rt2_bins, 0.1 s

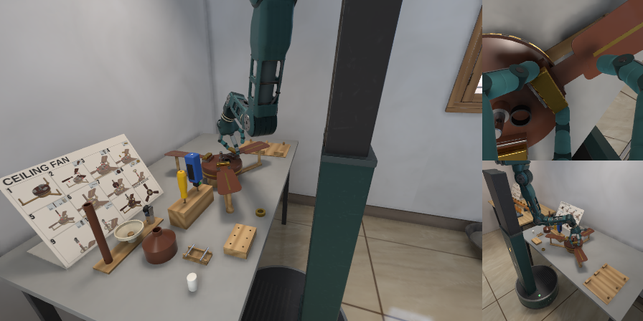R 330 -325 870, -13 -30 -95, -99 -6 16, 69, tips 0 -37 151, 42 25 153, -37 22 154. Base. Camera -65 596 1249, 34 -85 -41, -93 -36 -3

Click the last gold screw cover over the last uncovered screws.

0 128 128 125 128 128 128 160 128 128 128 128 128 128 128 128 128 128 128 128
